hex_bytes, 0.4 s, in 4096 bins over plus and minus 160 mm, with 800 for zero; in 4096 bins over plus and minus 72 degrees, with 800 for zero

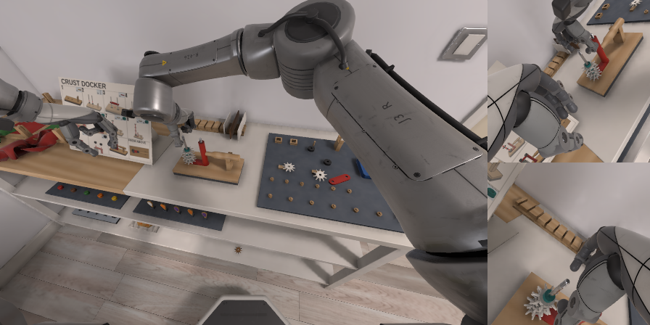R -211 383 494, -3 100 7, 13 -7 99, 29, tips 15 19 122, 16 82 124, 7 47 80, -11 44 71. L -402 327 376, 0 100 0, -63 0 -78, 30, tips 15 -28 135, 26 -74 136, 7 -74 135, -11 -44 71. Base. Head 0 46. Camera 531, 0 72 70, 100 0 0

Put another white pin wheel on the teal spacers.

80F8086F2800800800B82800800800800800800800800800800800800800800800800800800B67800800800800800800800800800800800800800800800800800
